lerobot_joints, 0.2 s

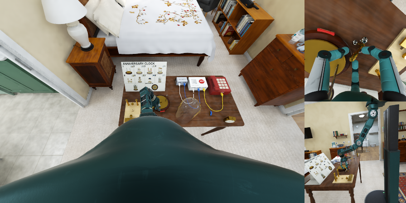R joints -4 25 51 -36 -89 -78, 475 -29 57, -9 6 -99, 10 99 5, 38, tips 0 -27 152, 24 14 152, -24 14 152. Torso joints 825. Base. Head -3 62. Camera 94 -3 920, 46 -2 -89, -5 -100 0
{"j1.pos": -3.8, "j2.pos": 25.2, "j3.pos": 51.4, "j4.pos": -35.7, "j5.pos": -88.8, "j6.pos": -78.0, "grip.pos": 26, "thumb_x.pos": 0.0, "thumb_y.pos": -27.2, "thumb_z.pos": 152.5, "index_x.pos": 24.1, "index_y.pos": 13.9, "index_z.pos": 152.3, "middle_x.pos": -23.9, "middle_y.pos": 13.8, "middle_z.pos": 152.2, "t1.pos": 824.7, "forward.pos": 0.0, "left.pos": 0.0, "turn_left.pos": 0.0, "pan.pos": -3.0, "tilt.pos": 62.4}

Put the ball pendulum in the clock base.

{"j1.pos": -3.8, "j2.pos": 25.1, "j3.pos": 51.6, "j4.pos": -35.7, "j5.pos": -88.8, "j6.pos": -78.0, "grip.pos": 25, "thumb_x.pos": 0.0, "thumb_y.pos": -24.3, "thumb_z.pos": 152.5, "index_x.pos": 21.6, "index_y.pos": 12.5, "index_z.pos": 152.3, "middle_x.pos": -22.0, "middle_y.pos": 12.7, "middle_z.pos": 152.1, "t1.pos": 824.7, "forward.pos": 0.0, "left.pos": 0.0, "turn_left.pos": 0.0, "pan.pos": -3.0, "tilt.pos": 62.4}
